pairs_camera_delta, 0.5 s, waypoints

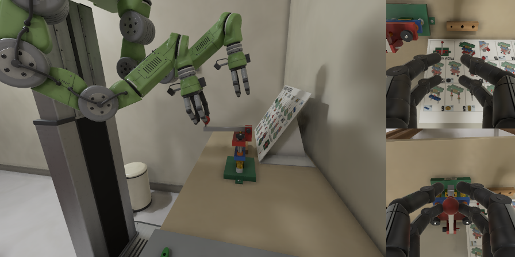R 29 -37 650, 31 93 20, 27 -29 92, 16, tips 18 -16 146, 18 16 146, -18 18 147, -18 -18 147. L 201 -149 728, 26 94 22, 28 -29 91, 26, tips 18 21 147, 18 -21 147, -18 -21 146, -18 20 147. Base. Camera 345, -6 -96 -28

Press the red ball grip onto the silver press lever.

R: position x=+0 y=+6 z=+2 rotation rx=+0.2 ry=+0.1 rz=-0.5 grip=+1 thumb thumb_x=+0 thumb_y=+0 thumb_z=+0 index index_x=+0 index_y=+0 index_z=+0 middle middle_x=+0 middle_y=-22 middle_z=-9 ring ring_x=+0 ring_y=+23 ring_z=-9 | L: position x=+0 y=+0 z=+0 grip=+1 thumb thumb_x=+0 thumb_y=+1 thumb_z=+0 index index_x=+0 index_y=+0 index_z=+0 middle middle_x=+0 middle_y=-1 middle_z=+0 ring ring_x=+0 ring_y=+0 ring_z=+0 | base forward=+0 left=+0 turn_left=+0.0
